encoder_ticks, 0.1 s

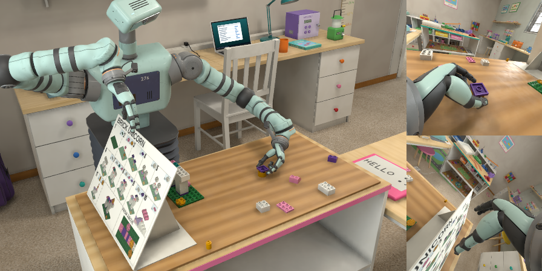R joints 120 73 -77 116 -127 98 -137, 515 -152 331, 3 0 -100, 100 0 3, 81, tips 13 -10 103, 18 89 104, 3 89 105. L joints 17 55 -7 88 129 -53 15, 524 310 36, -1 -87 -49, -100 1 0, 28, tips 13 -11 105, 13 -68 105, 5 -37 62. Torso joints 173. Base. Camera 1528 -441 797, -80 41 -45, 47 88 -4
3419,2881,1170,3373,598,3157,486,81,13,-10,103,18,89,104,3,89,105,2238,2678,1972,3050,3518,1444,2215,28,13,-11,105,13,-68,105,5,-37,62,173,0,0,2048

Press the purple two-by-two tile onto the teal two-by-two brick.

3419,2881,1170,3373,598,3157,486,81,13,-10,103,18,89,104,3,89,105,2237,2682,1974,3052,3521,1442,2217,28,13,-11,105,13,-67,105,5,-37,63,173,0,0,2048
